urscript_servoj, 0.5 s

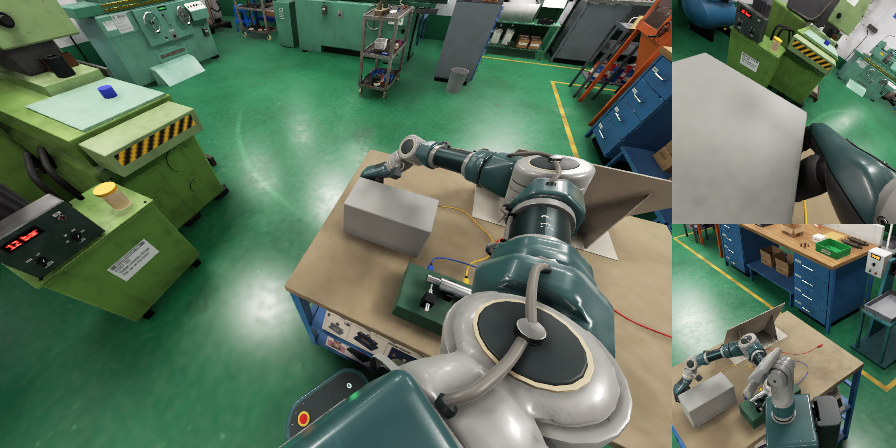R joints 68 71 -88 69 124 -46 -50, 550 -423 50, -7 11 -99, 85 52 -1, 8, tips 14 32 125, 24 54 125, 6 57 125, -10 43 56, -22 42 51. Torso joints 752. Base. Head -30 52. Camera 117 -43 616, 53 -30 -79, -50 -87 0
servoj([1.1933, 1.2352, -1.5421, 1.2108, 2.1721, -0.8075, -0.8659])
rq_move(233)
set_thumb([0.014, 0.032, 0.125])
set_index([0.024, 0.054, 0.125])
set_middle([0.006, 0.057, 0.125])
set_ring([-0.010, 0.043, 0.056])
set_little([-0.022, 0.042, 0.051])
set_torso([0.752])
set_base([0.000, 0.000, 0.0000])
set_head([-0.5224, 0.9085])

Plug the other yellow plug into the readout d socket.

servoj([1.1933, 1.2366, -1.5420, 1.2121, 2.1716, -0.8025, -0.8662])
rq_move(208)
set_thumb([0.014, 0.026, 0.124])
set_index([0.024, 0.062, 0.125])
set_middle([0.006, 0.063, 0.125])
set_ring([-0.011, 0.042, 0.057])
set_little([-0.021, 0.042, 0.051])
set_head([-0.5202, 0.9083])
